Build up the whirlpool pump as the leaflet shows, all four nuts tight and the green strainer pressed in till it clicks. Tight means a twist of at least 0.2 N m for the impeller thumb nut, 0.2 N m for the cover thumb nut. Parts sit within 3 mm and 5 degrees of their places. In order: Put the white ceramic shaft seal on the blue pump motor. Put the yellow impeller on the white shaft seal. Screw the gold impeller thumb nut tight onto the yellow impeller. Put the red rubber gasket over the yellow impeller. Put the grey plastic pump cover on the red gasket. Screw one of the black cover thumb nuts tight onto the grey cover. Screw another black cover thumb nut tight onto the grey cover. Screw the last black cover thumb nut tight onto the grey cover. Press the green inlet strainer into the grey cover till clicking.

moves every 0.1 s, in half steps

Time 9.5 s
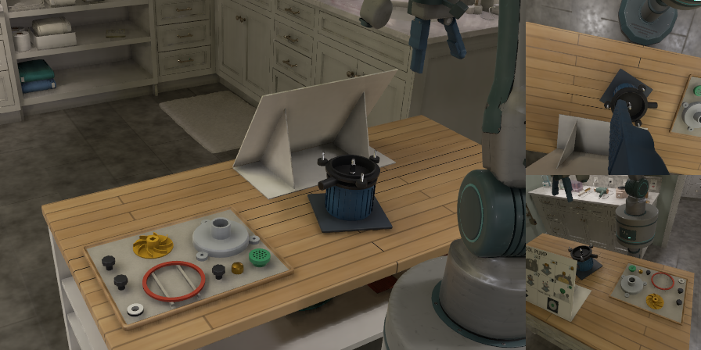C528 R580600561500600500409500459090e586512469

R499498496
B503502500
B509506500
B513508500
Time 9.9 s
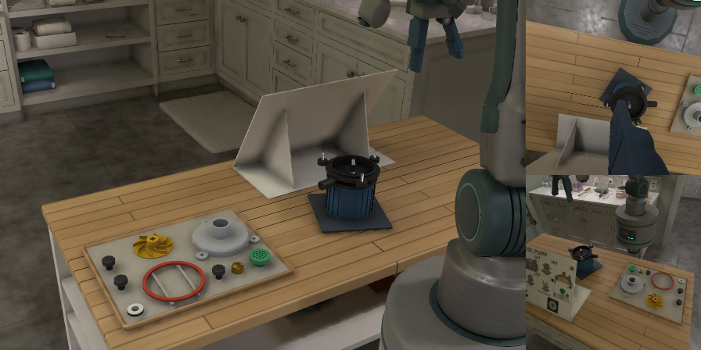C528 R579600562500600500409500459090e584512470

B509506500
hold
R506494492
hold
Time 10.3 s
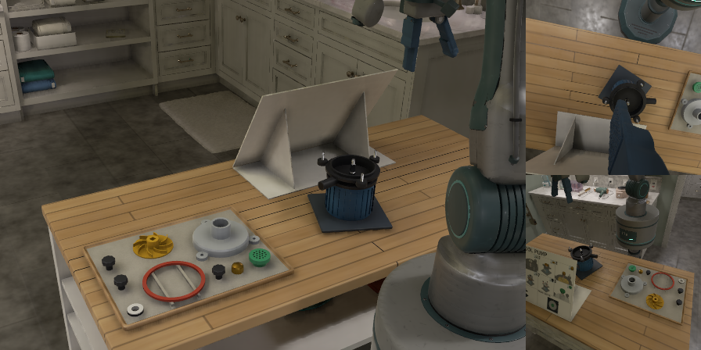C528 R577600563500600500409500459090e582512471

hold
hold
hold
hold
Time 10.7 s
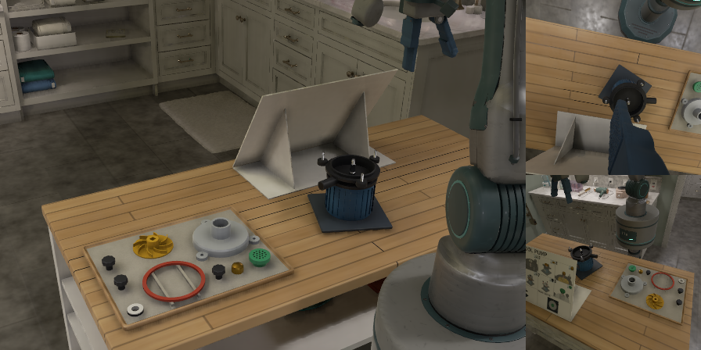C528 R577600564500600500409500459090e582512472

hold
R500504498e499508504
R500518498e499522504
R499536496e499538504
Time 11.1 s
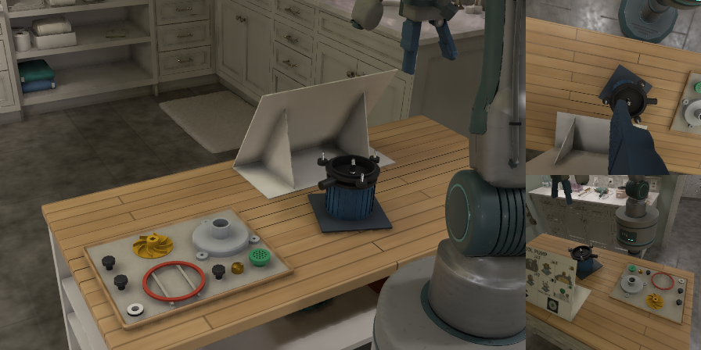C528 R577602564500600500409500459090e582513472

R499548496e499546504
R499554496e499548506
R500548498e499546506
R500544498e499546504
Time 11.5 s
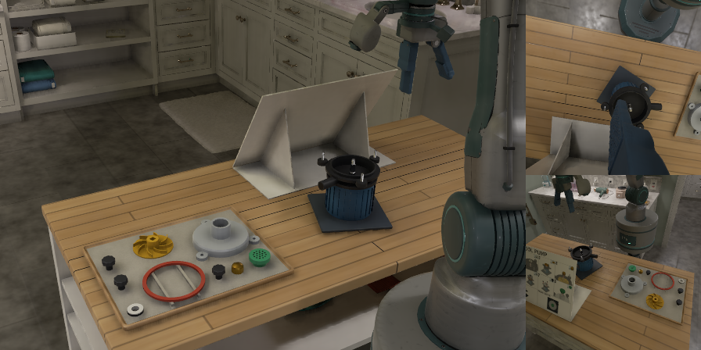C528 R577613564500600500409500459090e582522472

R500540498e498546502
R499542496e498546502
R499540496e498546502
R499532496e500546502
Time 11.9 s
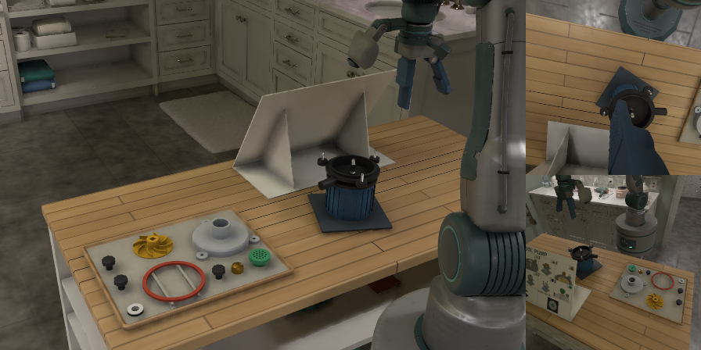C528 R577622564500600500409500459090e582531472

R500518498e500536500
hold
hold
hold
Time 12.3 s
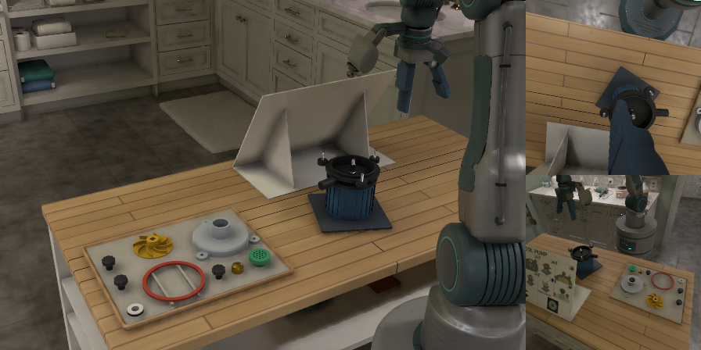C528 R577623564500600500409500459090e582536471

hold
hold
R480506484500492500460
R458514468500484502460
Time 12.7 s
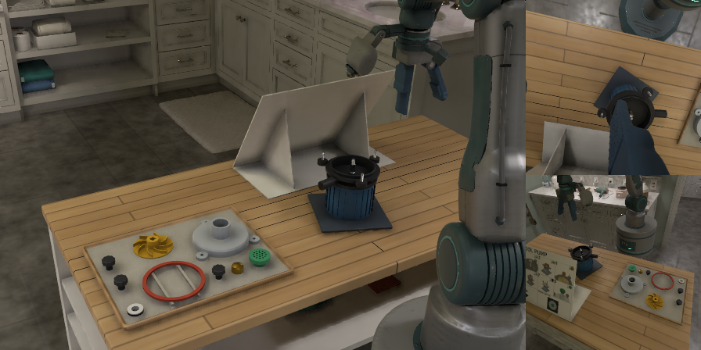C528 R576624563500600500409500458087e582536471

R429524448500476502460
R411530434498470502469
R399534426498466502500
R395532427498464502500
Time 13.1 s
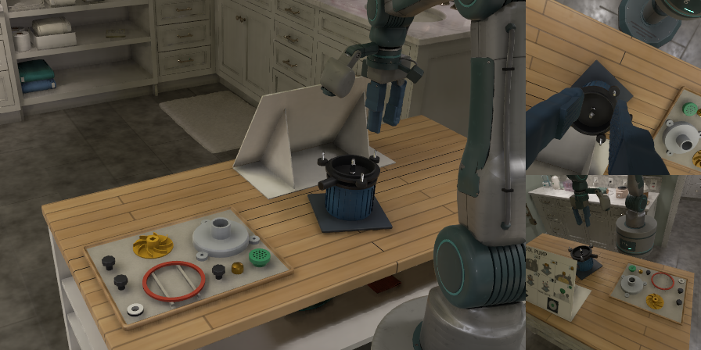C528 R557631550499600499421499439035e578534464

R396534429497464503500
R398536431497464503500
R401538432497464505500
R402534430497464505500
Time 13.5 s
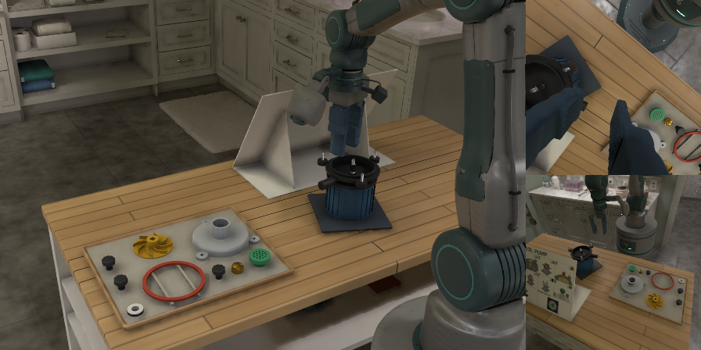C528 R537638537498600497439497421035e574533461

R404534429497464505500
R402534430497464503500
R402538430497464503500
R402538430497464503500
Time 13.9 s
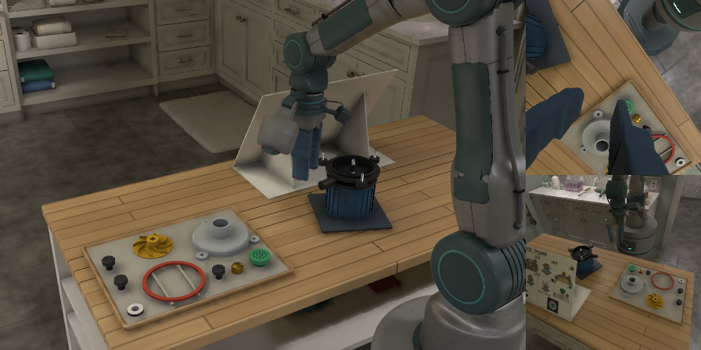C528 R519645525499600495458495410035e568534460

R402540430495464503500
R402538430495462503500
R403536432495462503500
R403534432497464503500
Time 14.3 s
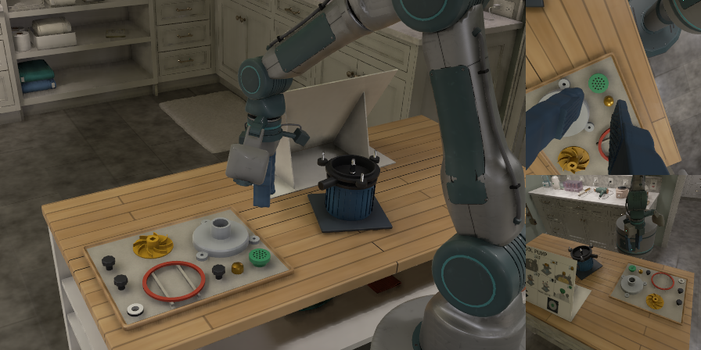C528 R497654510500600492485492401035e558536462

R403532434497464503500
R403532434497464503500
R403532434497464503500
R403534434497464503500
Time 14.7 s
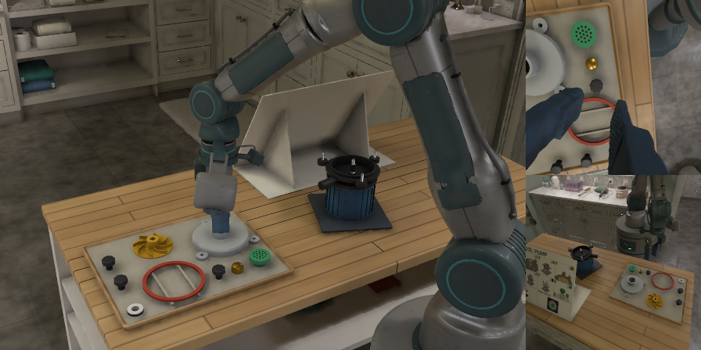C528 R480660498502600491507491401035e545541462

R403536432494464501500
R403536432494464501500
R403536432496464501500
R403534432496464501500
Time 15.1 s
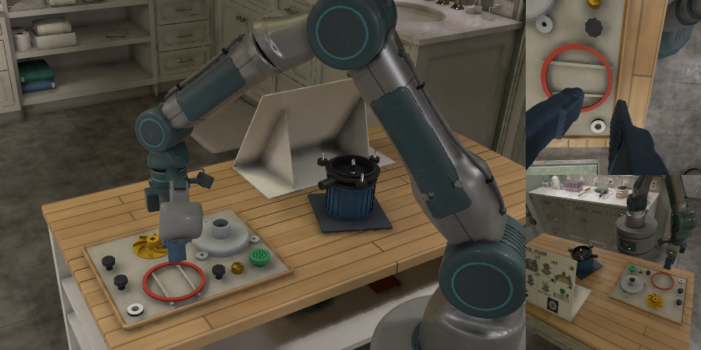C528 R458668483505599489534488407035e530549461

R405538433496466501500
R413544442496470501500
R442552460498480502500
R473554481498490502500
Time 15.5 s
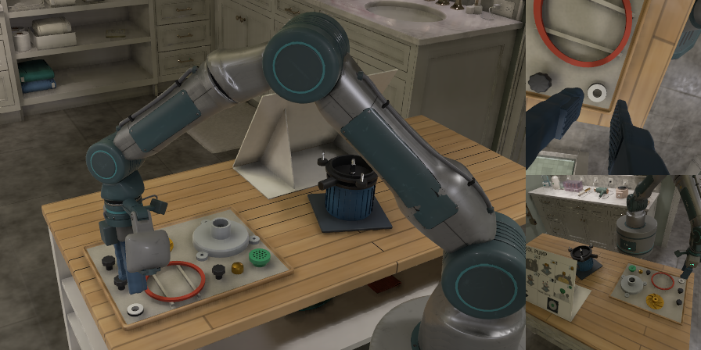C528 R443678473508599488550486415035e515560458

R495536495
hold
R502498500500500502500
hold
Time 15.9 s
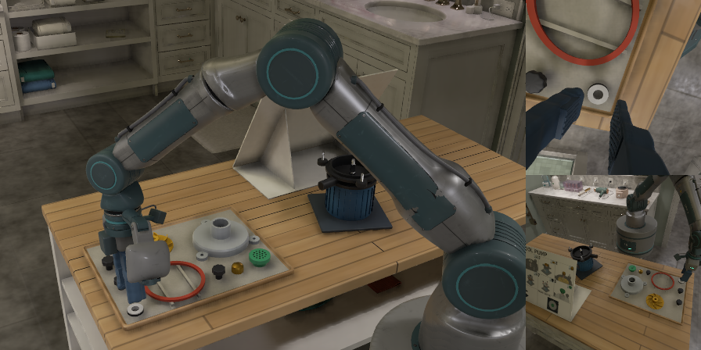C528 R443682473507599488551486415035e513562459

hold
hold
hold
R504494499
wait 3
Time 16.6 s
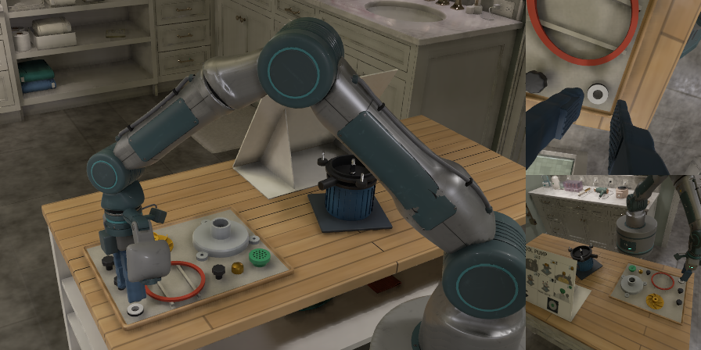C528 R443681473507599488551486415035e513562459

R499502506505500503473
R495508513510500506500
R492514518514500509500
R490520521517500511500
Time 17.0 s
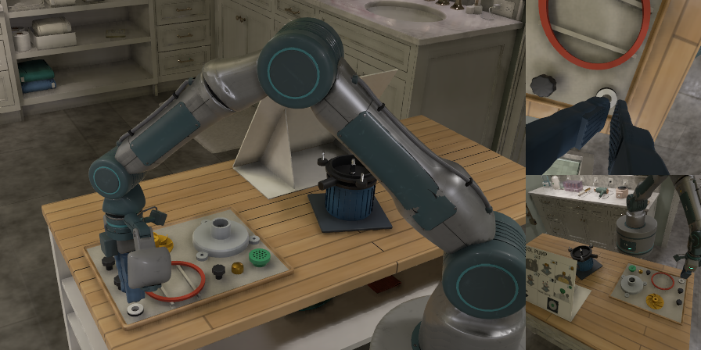C528 R441684476503600495552494415007e513562458

R491524516514500509500
R498528509
R500528502
R500524502
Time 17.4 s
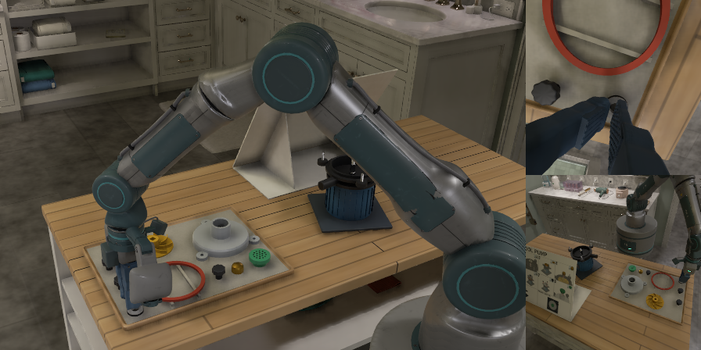C528 R440689478500600500552500414007e511564458

R502514500
R502502502
R499500504
R496500511
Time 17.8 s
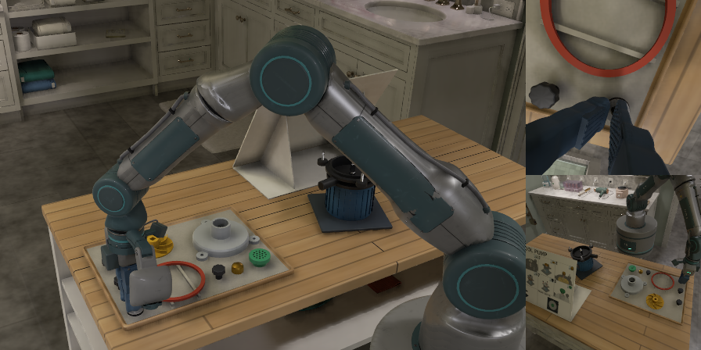C528 R440691478500600500552500414007e510565459

R495500515
R495500515
hold
hold
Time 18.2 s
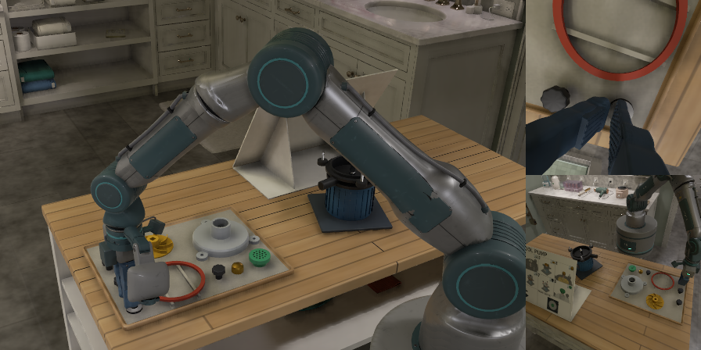C528 R439691481500600500552499414007e509566460

hold
R504482499
R505466497500500500530
R509456486493502497500
R517458476486502493500
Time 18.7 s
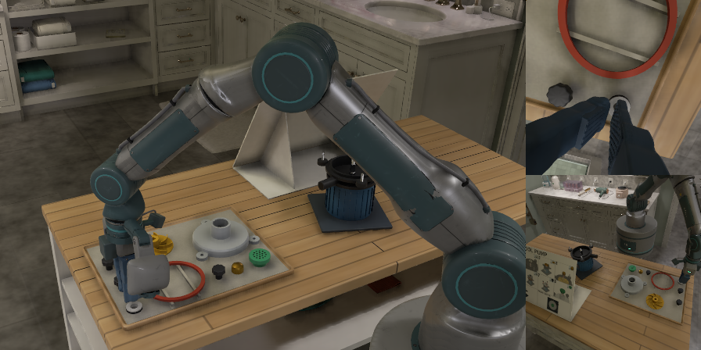C528 R439687481500600499552499414007e512564459

R519466473483502489500
R517474478486502491500
R513486485490502494500
R506492492
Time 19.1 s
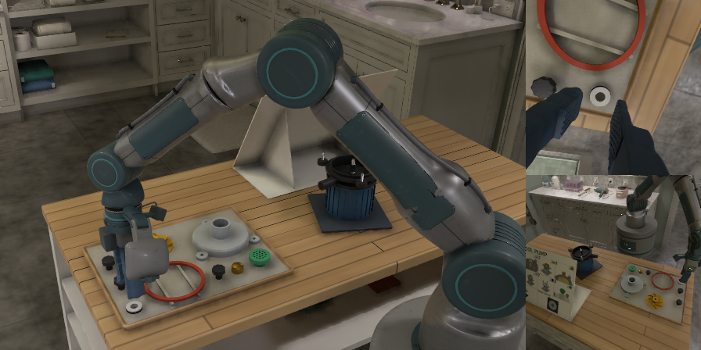C528 R442681476506599489550487414037e513562460

hold
hold
hold
R503514497
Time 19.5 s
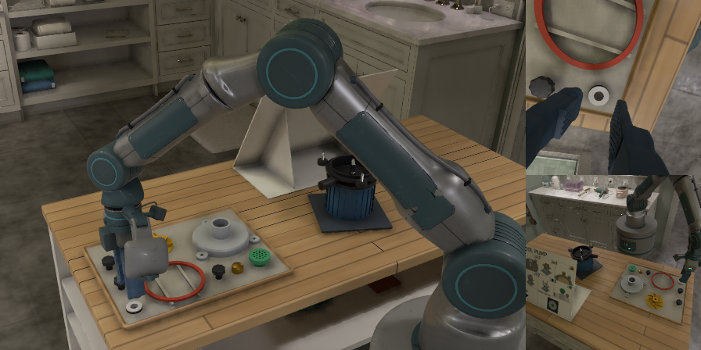C528 R442681475507599488549486414037e513563460

R503532497
R503542497
R502538498
R502520498
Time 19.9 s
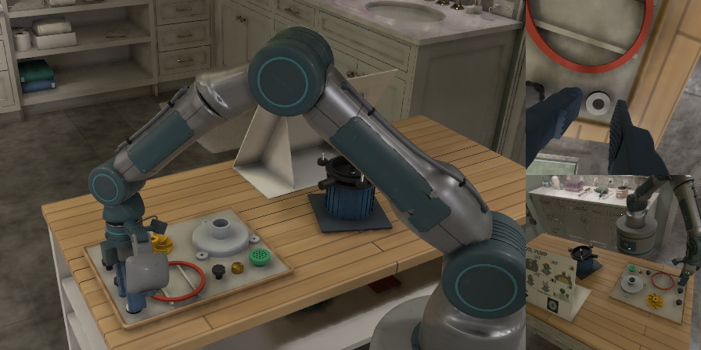C528 R442688475507599488549486414037e510566461

hold
R502496500
hold
hold
R504504499
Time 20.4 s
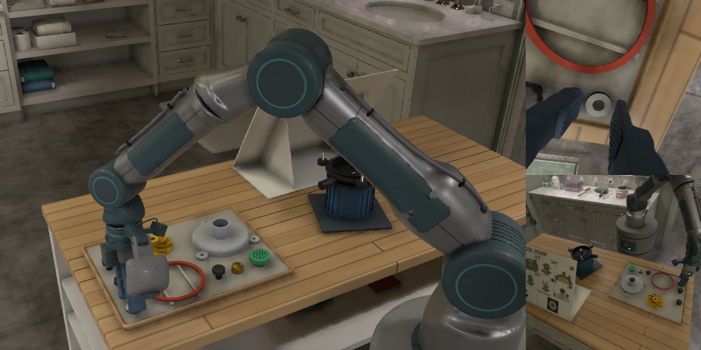C528 R442690475507599488549486414037e509566461

R504510499
R504516499
R502516498
R502510500
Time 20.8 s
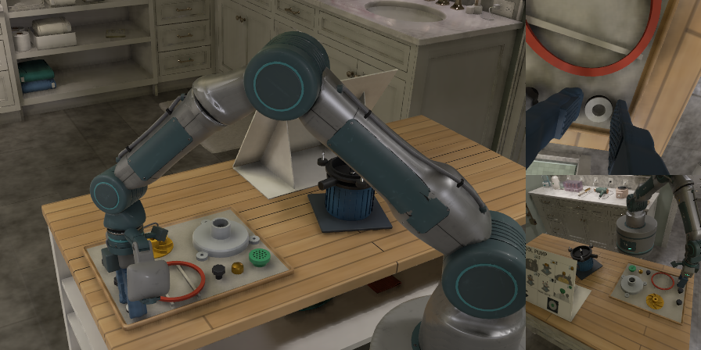C528 R442692475506599488549487414036e508568461

hold
R502506500498500498488
hold
hold
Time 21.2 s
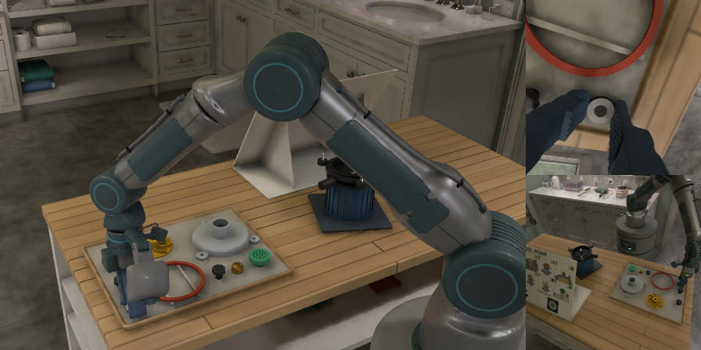C528 R442693476507599488549487414029e508568461

hold
R503498497
R503488497500500500493
R503472497500500500504
R504454499
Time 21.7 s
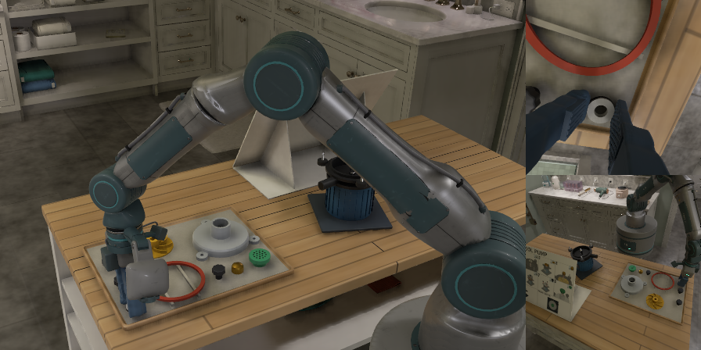C528 R442691475507599488549486414028e509567461

R502448502
R502454500
R502470500
R503484497
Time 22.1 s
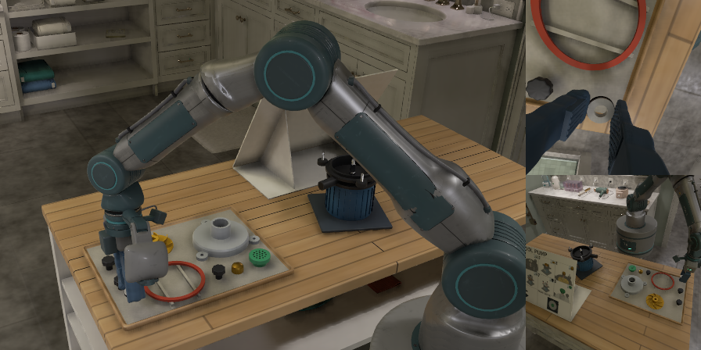C528 R442683475507599488549486414028e512563460

hold
hold
hold
R510480508
R523462519500502500500
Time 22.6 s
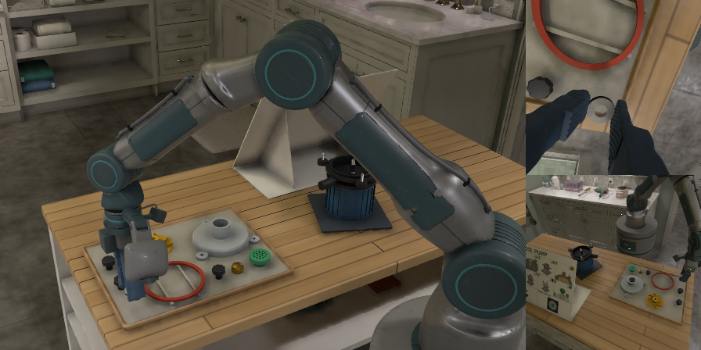C528 R442682476507599488549486414028e513563460

R548452540500506500500
R574458557500510500500
R590460572500512500500
R595458577500512498500
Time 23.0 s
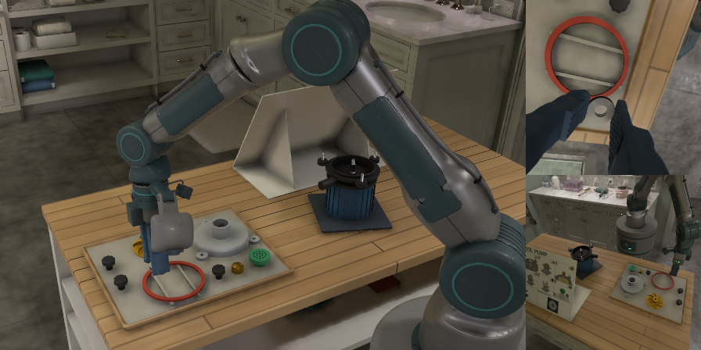C528 R455673486505599487544486411028e523554464

R598460578500512498500
R598462578502512498500
R598462578502512498500
R596458579502514498500
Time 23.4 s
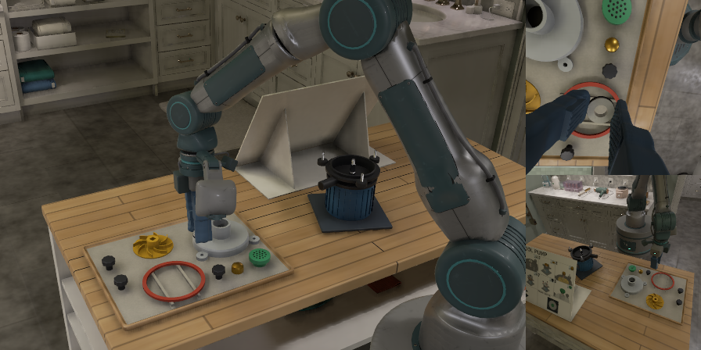C528 R474666502504599487536486408028e537547468

R595458577500514498500
R595458577502512500500
R595460577502512500500
R598458578502512498500
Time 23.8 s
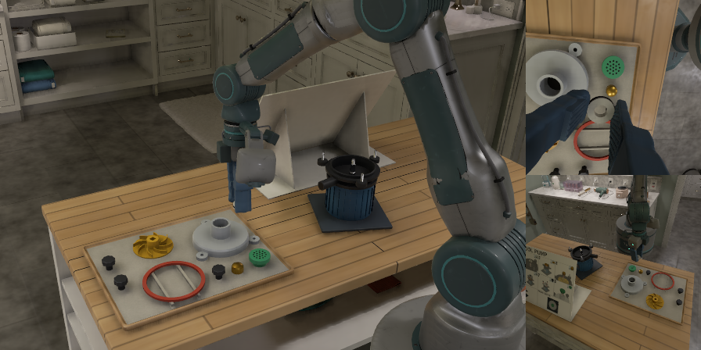C528 R492658517503599487528486405028e549542471

R596460579500512498500
R595464577502512498500
R596470579502512498500
R596474581502512498500
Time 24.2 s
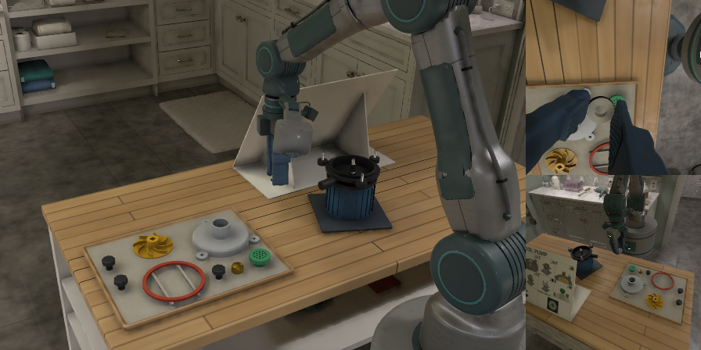C528 R511651533502599486520486403028e558540474

R597480583502514498500
R598484580502514498500
R598488578502512500500
R598490578500512500500
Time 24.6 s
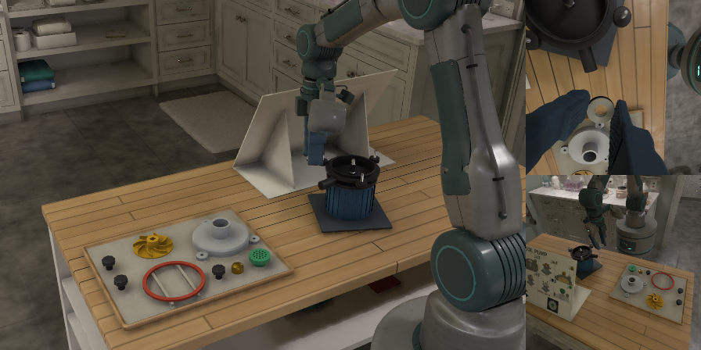C528 R531648549501599486511486402028e565541480

R601492582500512498500
R599496582502512498500
R581510570502510498500
R560524550502508498500
